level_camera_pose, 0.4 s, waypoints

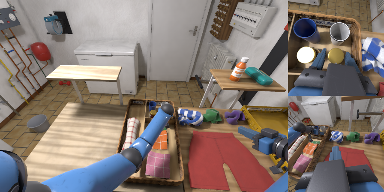R 430 474 313, -26 50 83, 95 0 30, 0. L 150 698 604, 10 80 59, 99 0 -16, 62. Base. Head 13 41. Camera 761, 0 66 75, 100 0 0
R607619328474550583595500530000 L537675401510580559599500484062 B500500500 E500500

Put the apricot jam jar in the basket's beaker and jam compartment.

R607619328474550583595500530003 L532656397509580559599500485062
